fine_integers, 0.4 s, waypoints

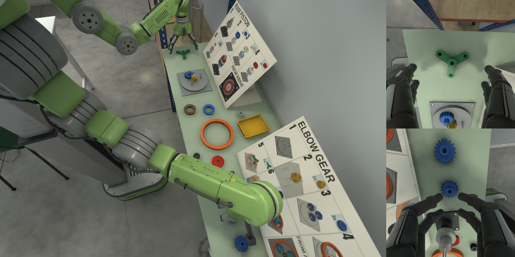R 437 -538 66, 0 0 -100, -99 16 0, 28, tips 18 -22 147, 18 22 147, -18 22 146, -18 -22 147. L 515 304 57, 0 0 -100, 100 -8 0, 126, tips 18 74 147, 18 -74 147, -18 -74 147, -18 74 147. Base. Camera 288 -534 727, 16 44 -88, 95 -32 1
43694,-53847,6610,-20362,23854,-21,2781,1824,-2175,14674,1842,2206,14681,-1842,2155,14649,-1842,-2172,14665,51515,30389,5715,23079,21305,35,12610,1842,7401,14657,1842,-7406,14654,-1842,-7408,14654,-1842,7407,14654,0,0,0

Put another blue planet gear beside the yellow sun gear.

43975,-53783,3060,-20416,23924,56,2784,1824,-2162,14671,1842,2201,14686,-1842,2183,14657,-1842,-2199,14672,51517,30371,5714,23077,21304,28,12610,1842,7402,14656,1842,-7410,14652,-1842,-7410,14652,-1842,7410,14652,12,-2,0
